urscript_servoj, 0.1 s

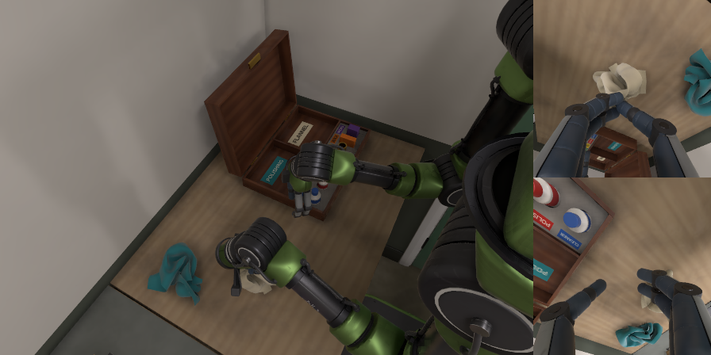R joints -31 -5 115 -33 -94 -110, 427 -67 137, 1 12 -99, -72 69 7, 42, tips 0 -30 145, 12 29 146, -12 29 147. L joints -7 -11 123 -7 -76 -145, 441 154 149, 0 -25 -97, 92 38 -10, 0, tips 0 1 144, 12 -7 146, -12 -10 145. Torso joints 736. Base. Camera 190 446 983, 33 -52 -79, -87 -50 -3
servoj([-0.5445, -0.0801, 2.0067, -0.5810, -1.6485, -1.9245]) # right
rq_move(170) # right
set_thumb([0.000, -0.030, 0.145]) # right
set_index([0.012, 0.029, 0.146]) # right
set_middle([-0.012, 0.029, 0.147]) # right
servoj([-0.1232, -0.1946, 2.1395, -0.1251, -1.3210, -2.5385]) # left
rq_move(255) # left
set_thumb([0.000, 0.001, 0.144]) # left
set_index([0.012, -0.007, 0.146]) # left
set_middle([-0.012, -0.010, 0.145]) # left
set_torso([0.736])
set_base([0.000, 0.000, 0.0000])

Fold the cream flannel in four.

servoj([-0.6138, -0.0254, 1.9129, -0.6429, -1.7174, -1.8234]) # right
rq_move(171) # right
set_middle([-0.012, 0.028, 0.146]) # right
servoj([-0.0062, -0.2166, 2.0916, -0.0084, -1.2565, -2.5868]) # left
set_thumb([0.000, -0.002, 0.142]) # left
set_index([0.012, -0.002, 0.144]) # left
set_middle([-0.012, -0.008, 0.145]) # left
set_base([0.000, 0.000, 0.0001])
